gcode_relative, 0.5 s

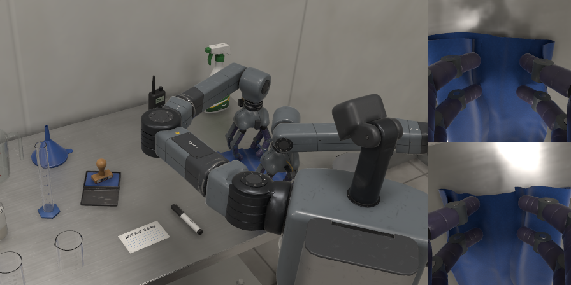R 486 203 35, 0 0 -100, -56 83 0, 46, tips 22 -33 176, 22 32 176, -22 32 176, -22 -32 176. L 667 325 35, 0 0 -100, 56 -83 0, 46, tips 22 33 176, 22 -33 176, -22 -33 176, -22 33 176. Camera -986 135 1332, 78 14 -61, 23 -97 7

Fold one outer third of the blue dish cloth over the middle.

T1 G91 G1 X0.9 Y-0.8 Z-12.7 A0.0 B0.0 C0.0 S45.9
T2 G91 G1 X1.7 Y-1.6 Z-11.4 A0.0 B0.0 C0.0 S46.0
